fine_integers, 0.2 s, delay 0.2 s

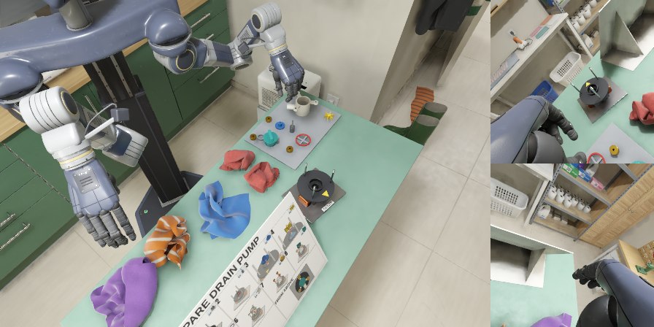R 543 -59 393, 0 0 -100, 100 0 0, 96, tips 15 -12 123, 21 106 124, 4 106 125, -13 107 122, -28 104 102. L 294 474 258, 1 0 -100, -99 -15 0, 8, tips 16 -29 124, 16 -62 124, 6 -44 74, -10 -41 65, -21 -39 59. Base. Camera 929 82 966, -54 20 -82, 44 90 -7
54256,-5950,39311,22216,22206,-41,9600,1494,-1203,12306,2112,10564,12424,394,10632,12533,-1255,10668,12163,-2815,10435,10223,29432,47391,25832,-23772,20533,-99,840,1571,-2946,12373,1597,-6218,12446,609,-4355,7357,-985,-4053,6548,-2094,-3915,5915,0,0,0

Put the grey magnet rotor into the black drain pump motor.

54350,-5950,39223,22216,22210,-26,9600,1492,-1200,12307,2112,10562,12425,393,10631,12533,-1256,10666,12164,-2816,10434,10224,26436,52720,18633,-24332,19834,30,1078,1476,-2743,12462,1505,-6524,12528,611,-4351,7452,-983,-4030,6633,-2110,-3930,5953,-13,11,1
